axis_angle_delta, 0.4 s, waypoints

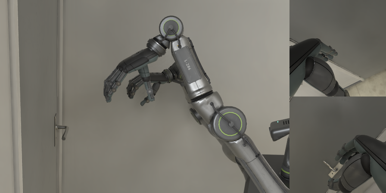R 585 -446 1186, 54 15 -83, 77 30 56, 52, tips 18 20 148, 25 90 150, 5 89 149, -15 90 145, -33 93 130. L 650 30 1353, -1 6 -100, -100 -5 1, 114, tips 18 13 147, 25 -124 148, 5 -124 149, -15 -125 145, -33 -123 122. Camera 728 1194 1740, -10 -94 -31, -99 8 7

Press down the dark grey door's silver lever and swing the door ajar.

right position: 10.9 2.6 -2.9; rotation: 0.18 -0.97 0.17 18.1; gripper: 4.8; thumb: 0.0 0.2 0.0; index: 0.0 -0.2 0.0; middle: 0.0 0.0 0.0; ring: 0.0 -0.1 0.0; little: 0.0 -0.1 0.0
left position: -2.1 2.3 2.4; rotation: 0.83 0.26 0.49 0.8
